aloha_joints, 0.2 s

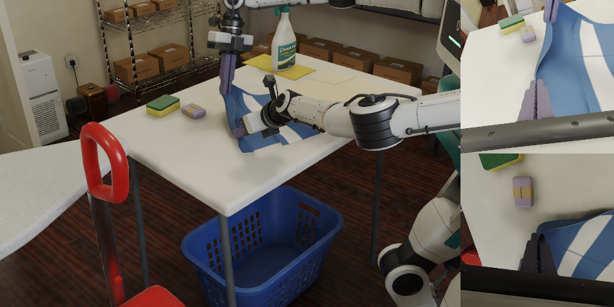R joints 89 42 -100 36 -64 78 -134, 622 -411 88, 13 29 -95, -80 -53 -27, 3. L joints 70 -13 -100 51 -133 26 -145, 581 -267 23, 49 -62 -61, -80 -59 -5, 2. Torso joints 329. Camera 561 944 687, 3 -86 -51, -100 -2 -3
[1.226, -0.232, -1.751, 0.895, -2.318, 0.457, -2.533, 0.02, 1.553, 0.732, -1.742, 0.628, -1.111, 1.362, -2.338, 0.02, 0.329]

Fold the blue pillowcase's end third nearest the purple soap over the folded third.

[1.263, -0.204, -1.751, 0.935, -2.257, 0.461, -2.574, 0.03, 1.544, 0.711, -1.732, 0.573, -1.093, 1.387, -2.348, 0.04, 0.329]
